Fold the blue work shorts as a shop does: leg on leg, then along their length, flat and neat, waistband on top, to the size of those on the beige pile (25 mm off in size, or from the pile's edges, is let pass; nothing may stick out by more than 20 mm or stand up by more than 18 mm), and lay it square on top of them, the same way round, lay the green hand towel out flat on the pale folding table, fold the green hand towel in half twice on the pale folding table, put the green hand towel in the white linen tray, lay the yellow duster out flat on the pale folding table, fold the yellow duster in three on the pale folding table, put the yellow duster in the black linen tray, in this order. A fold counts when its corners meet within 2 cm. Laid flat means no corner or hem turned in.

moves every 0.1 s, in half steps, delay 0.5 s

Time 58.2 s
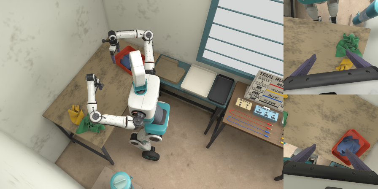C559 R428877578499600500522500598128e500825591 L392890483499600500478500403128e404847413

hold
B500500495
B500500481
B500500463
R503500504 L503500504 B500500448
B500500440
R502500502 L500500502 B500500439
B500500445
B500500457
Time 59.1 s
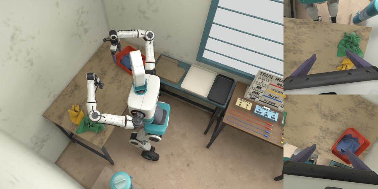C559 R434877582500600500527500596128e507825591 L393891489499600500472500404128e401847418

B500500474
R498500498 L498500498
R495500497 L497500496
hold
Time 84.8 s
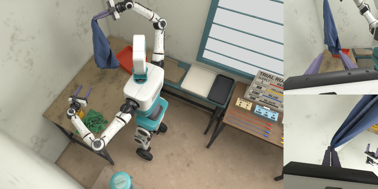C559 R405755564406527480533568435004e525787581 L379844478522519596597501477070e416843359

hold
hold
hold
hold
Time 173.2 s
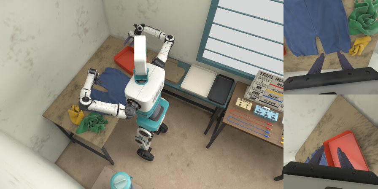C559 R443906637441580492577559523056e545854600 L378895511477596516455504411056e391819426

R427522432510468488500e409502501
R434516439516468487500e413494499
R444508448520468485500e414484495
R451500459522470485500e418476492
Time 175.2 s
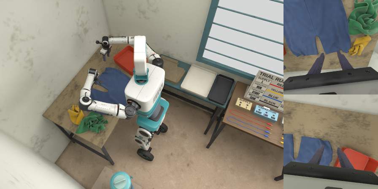C559 R396909604484598508547500588056e482845594 L378895511477596516455504411056e391818426

L476504485507464495500
L476504487508464497500
L476504487508464497500
L478504487507464495500
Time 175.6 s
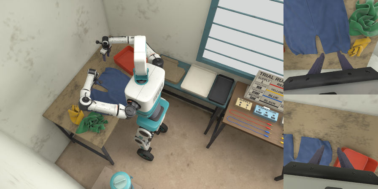C559 R396909604484598509547500588056e482844594 L376896510478596516465507407056e391819425

L478506487507464495500
L478508487507464495500
L478508489509464495500e499498492
L478508489510464497500
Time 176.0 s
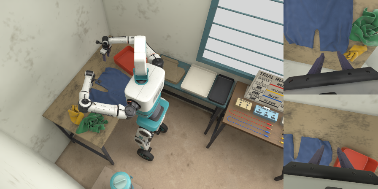C559 R396909604484598509547500588056e482844594 L370896507477596515492513401056e391820422

L478508489508464497500
R500502500 L480510489507464495500
L480508491507464495500
L478508491507464495500
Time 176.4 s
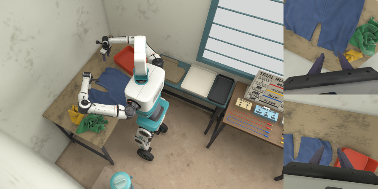C559 R396909604484598508547500588056e482844594 L366898504477596514520519404056e390821420

L479510493507464495500
L481512495508464497500
L481510495508464497500
L483510494507464495500
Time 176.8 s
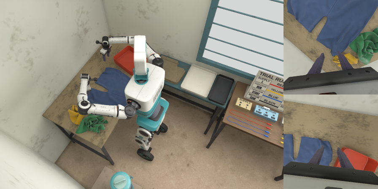C559 R396909604484598509547500588056e482844594 L361900501476596513546523414056e390822419

L483510494509464495500
L481510497509464495500
L481510497508464497500
L481512497508464497500
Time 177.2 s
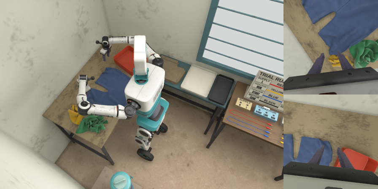C559 R396909604484598509547500588056e482844594 L356902500476596512568526432056e390823419

L484512498507464495500
R500500500500500498500 L484512498507464495500e499502508
R500502500500500498504 L484512500508466497504
R498506500500500498500 L482512499510466497500
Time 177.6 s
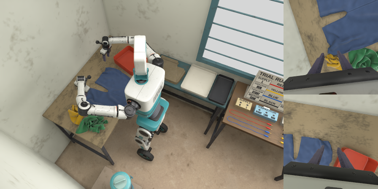C559 R396909604484598509547500588056e482844594 L352904499477597512585526455056e389825420

R498508500500500498500 L482514499509464495500
R498508500498500498500 L482516499507464495500
R498512500498500498505 L484516500508466497505
R496514501 L484516500510466497500
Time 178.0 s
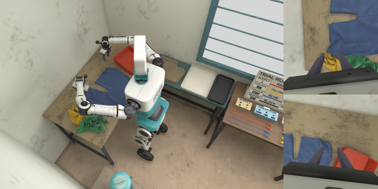C559 R396909604485598508547500588056e481844594 L349907499477597511595525481056e389826421

R496514501500500498497 L484516500510464497497
R494516501499500496500 L484518500508464497500
R494518501 L482520501508466497500
R494520501500500498508 L484520500509466495508
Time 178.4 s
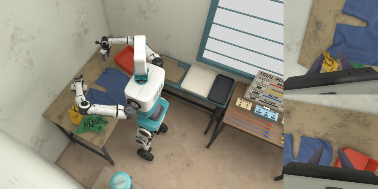C559 R395911604486599507547500588061e480844593 L345910498478597511597521509061e388829423

R494520501500500498500 L484520502509464495500
R494522501 L484520502508464497500
R492522501498500498500 L486522502508466497500
R492522501 L484522502508466497500
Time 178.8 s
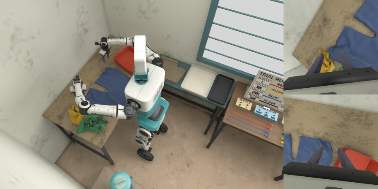C559 R394915604488599507547500588058e477846591 L341914498478597511592517535058e388831424

R492522501500500498500 L484522504510464497500e500508516
R494526501500500498500 L487524506510464497500
R494524501 L486520504508468497500
R496514501 L490514501504480497500
